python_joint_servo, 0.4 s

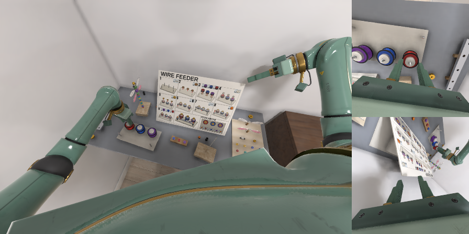R joints 6 53 27 97 135 -115 21, 414 -437 302, 39 64 -66, -45 76 47, 40. L joints 41 17 -43 79 78 -121 38, 488 160 77, 0 0 -100, 64 77 0, 38. Torso joints 418. Base. Head -15 58. Camera 107 -18 641, 51 -14 -85, -26 -97 0
right.servo_j([0.107, 0.919, 0.463, 1.697, 2.354, -2.016, 0.369])
right.gripper.move(0.040)
left.servo_j([0.714, 0.303, -0.748, 1.385, 1.355, -2.113, 0.658])
left.gripper.move(0.038)
torso.move(0.418)
base.move(0.000, 0.000, 0.000)
head.move(-0.262, 1.012)

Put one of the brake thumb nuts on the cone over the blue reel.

right.servo_j([0.039, 0.856, 0.537, 1.376, 2.560, -2.245, 0.011])
head.move(-0.261, 1.012)
